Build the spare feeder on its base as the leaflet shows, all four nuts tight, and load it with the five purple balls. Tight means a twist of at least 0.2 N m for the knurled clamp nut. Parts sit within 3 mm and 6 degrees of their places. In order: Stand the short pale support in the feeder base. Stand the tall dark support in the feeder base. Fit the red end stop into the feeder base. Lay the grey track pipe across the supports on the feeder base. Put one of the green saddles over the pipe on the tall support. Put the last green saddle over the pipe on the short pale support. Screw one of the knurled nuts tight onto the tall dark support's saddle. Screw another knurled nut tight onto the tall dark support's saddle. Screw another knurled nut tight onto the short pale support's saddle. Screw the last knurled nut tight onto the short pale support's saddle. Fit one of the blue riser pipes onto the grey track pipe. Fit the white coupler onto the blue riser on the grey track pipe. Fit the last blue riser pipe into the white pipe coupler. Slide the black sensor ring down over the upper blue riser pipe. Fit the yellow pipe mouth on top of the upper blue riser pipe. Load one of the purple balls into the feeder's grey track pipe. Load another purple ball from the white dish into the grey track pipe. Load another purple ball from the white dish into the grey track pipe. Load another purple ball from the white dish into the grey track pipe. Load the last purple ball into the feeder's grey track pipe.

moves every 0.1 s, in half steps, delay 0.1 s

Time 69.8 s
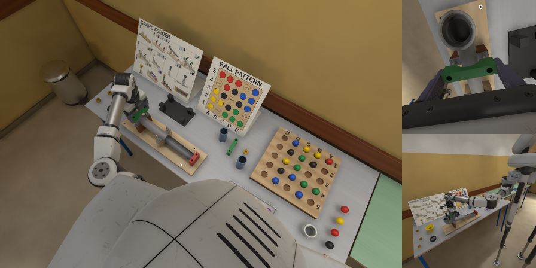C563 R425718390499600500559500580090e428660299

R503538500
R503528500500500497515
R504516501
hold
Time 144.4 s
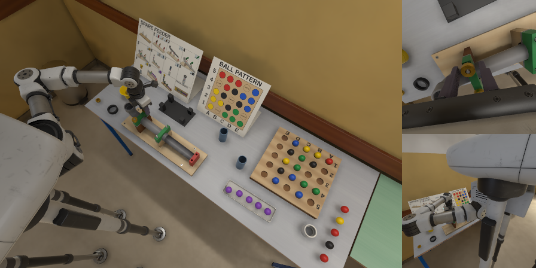C563 R431719397500600500583500445037e341659387

R500500500500392500500
R500498500500392500500e503510500
R500500500500392500500
R500500500500392500500
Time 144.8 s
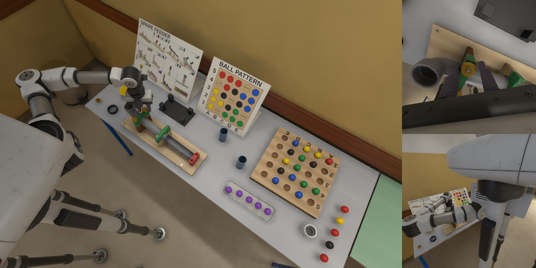C563 R431719397500600500598500519037e341661387

R500500500500392500500
R500500500500396500500e501516498
R500500500500412500500
R500500500500432500464
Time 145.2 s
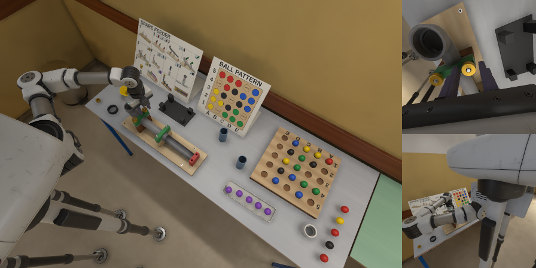C563 R431719397500600500558500582037e341664387

R500500500500460500500
R500500500500484500500
hold
hold
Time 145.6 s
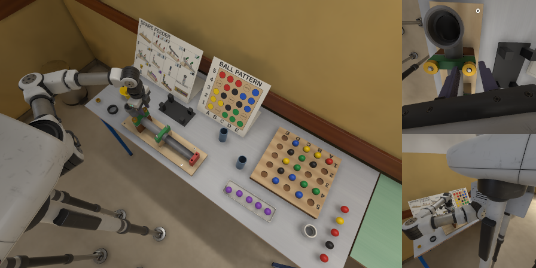C563 R431719397500600500536500593027e341664387

R500500500500500500500
hold
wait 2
R500500500500526500500
R500500500500554500500
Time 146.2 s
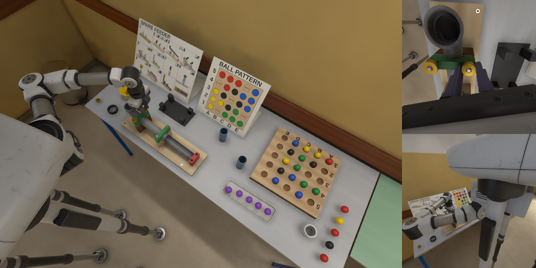C563 R431719397500600500537500593025e341664387

R500500500500582500500
R500500500500602500500
R500500500500612500500e502492501
R500500500502614501500
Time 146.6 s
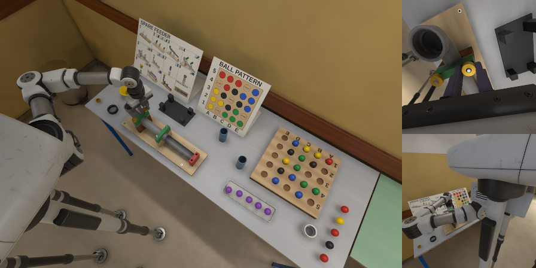C563 R431719397500600500585500553025e340661387

R502500501502614501500
R502500501500616500500e506492502
R502500501500616500500
R503500500500616500500
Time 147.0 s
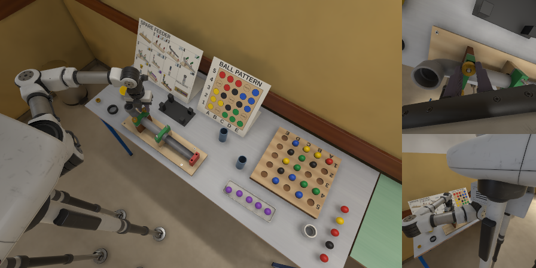C563 R430719397500600500596500473025e340659387

R504500501500614500500
R504500501500614500500e503492503
R504500501500616500500
R506500500500616500500
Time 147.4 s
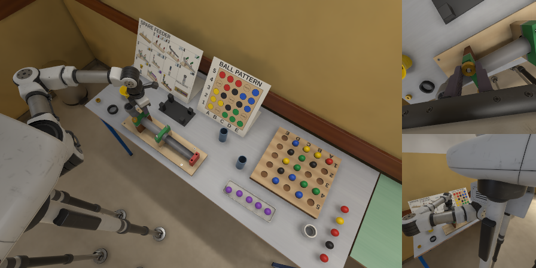C563 R430719397500600500545500411025e341657387

R506500500498614499500e502498501
R506500500498614499500
R505500497498616499500
R505500497498616499500
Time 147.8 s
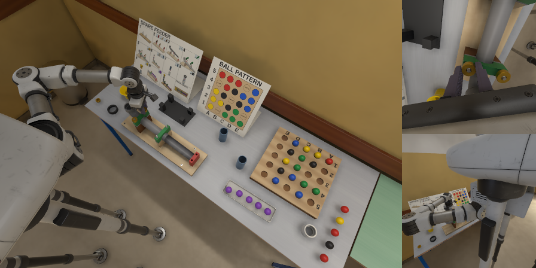C563 R430719397499600500475500403025e341656387

R505500497498616499500e504500501
R505500497498616499500
R504500495497614500500
R504500495497614500500e503496503
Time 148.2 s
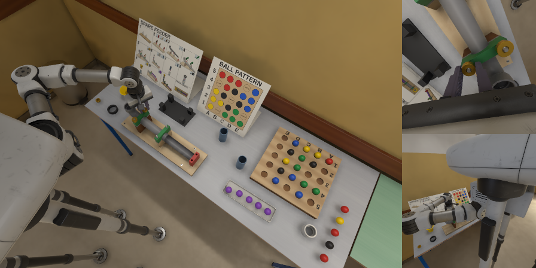C563 R430719397500600501411500454025e341655387

R504500495497616500500
R502500494497616500500
R502500494499616502500
R502500494499612502500e499500502
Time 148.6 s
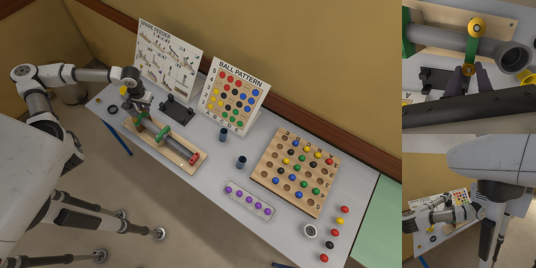C563 R431719397500600500410500544025e341653387

R501500496499594502500
R501500496499572502500
R501500496499548502500
R501500496500530500511
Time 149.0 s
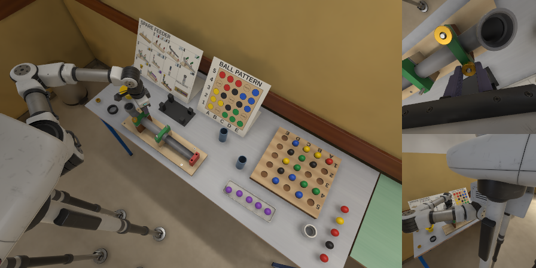C563 R431719397500600500452500588025e341652388

R501500496500516500500
R500500497500508500500
hold
hold
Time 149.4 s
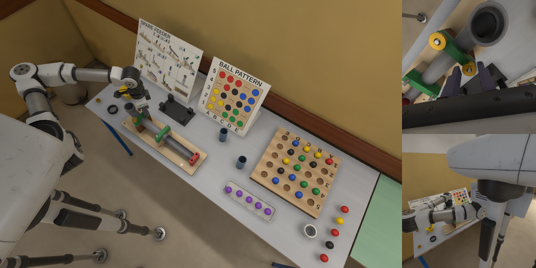C563 R431719397500600500463500593036e341652387

hold
hold
R501500498500476500500
R500500500498450499500
R500500500498424499500
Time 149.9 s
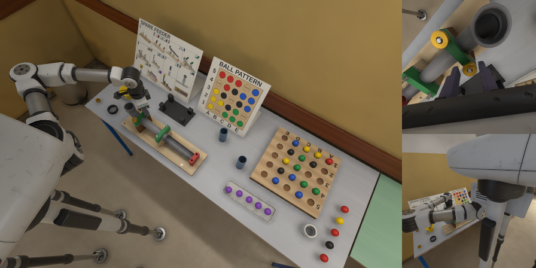C563 R431719397500600500447500585036e341652387

R500500500500404500500e499510502
R500500500500396500500
R500500500500394500500
R500500500500392500500
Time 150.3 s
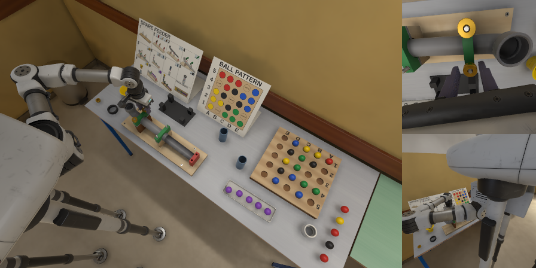C563 R431719397500600500408500538036e341654387

R500500500500392500500
R500500500500394500500
R500500500500394500500
R500500500500394500500e500510500
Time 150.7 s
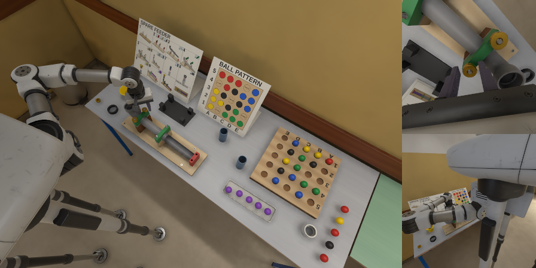C563 R431719397500600500411500454036e341654388

R500500500500394500500
R500500500500392500500
R500500500500392500500
R500500500500394500500e498514499
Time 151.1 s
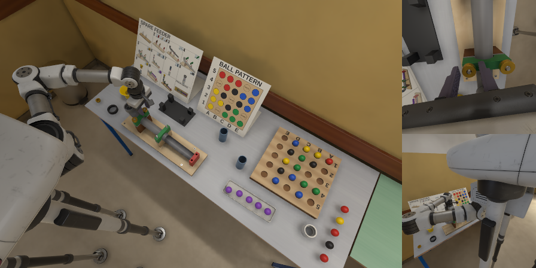C563 R431719397500600500469500405036e341656388

R500500500500394500500
R500500500501394498500
R500502500500394500500
R500500500500392500500
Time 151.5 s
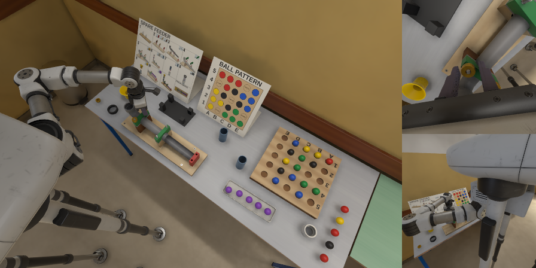C563 R431719397500600500535500406036e341658387

R500500500500392500500
R500500500500394500500
R500500500500398500500
R500500500500412500500
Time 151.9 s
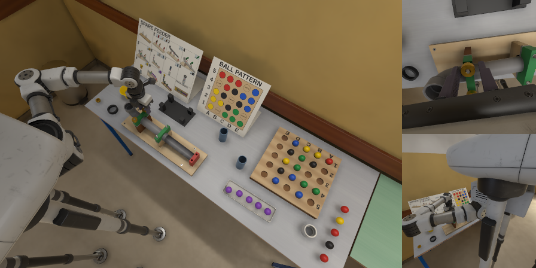C563 R431719397500600500594500466036e341659387

R500500500500434500464
R500500500502462501500
R500500500502484501500
R500500500500496500500
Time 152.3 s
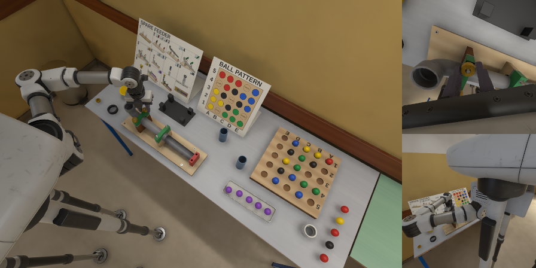C563 R430719397500600500600500498025e341660387

hold
hold
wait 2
R503500500500526500500e502504501
R503500500500554500500
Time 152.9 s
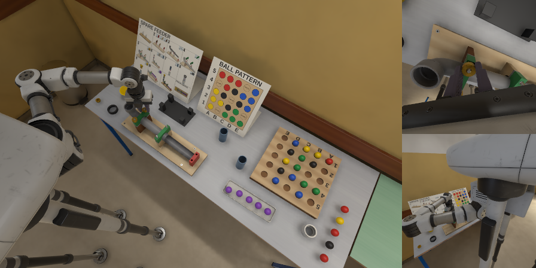C563 R430719397500600500600500492025e341660387

R503500500498584499500
R503500500498604499500
R503500500500614500500e502494501
R503500500500618500500
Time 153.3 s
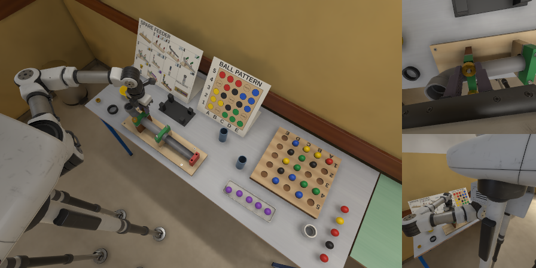C563 R430719397499600500573500432025e341658387

R504500498498618499500
R504500498498618499500
R504500498498618499500e500498500
R504500498498614499500
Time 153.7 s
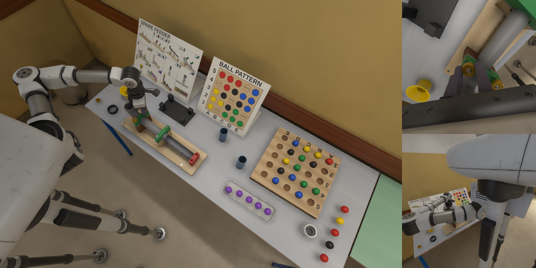C563 R430719397499600500498500400025e341657387

R504500498498596499500
R504500498498578499500
R504500498498568499500
R503500497498566499500e500498500
